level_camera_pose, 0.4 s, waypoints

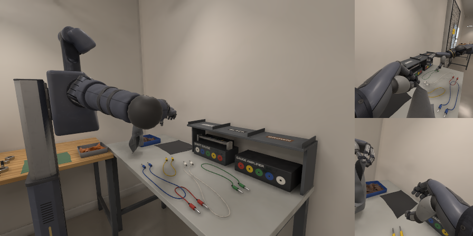R -79 160 964, -16 79 59, 41 -49 77, 50, tips 15 14 125, 21 79 126, 4 79 125, -13 80 122, -28 81 109. L -267 112 1134, 36 69 -63, -92 39 -10, 0, tips 14 -47 124, 24 -50 126, 4 -49 126, -12 -47 122, -28 -49 109. Base. Camera 432, 0 15 99, 100 2 0
R480540491484579559541451577050t500500500i500500500m500500500r500500500l500500500 L433528533536569437408539490000t500500500i500500500m500500500r500500500l500500500 B500500500

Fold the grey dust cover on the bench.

L439519537536573442411545501000t503482493i497512495m501505497r500499500
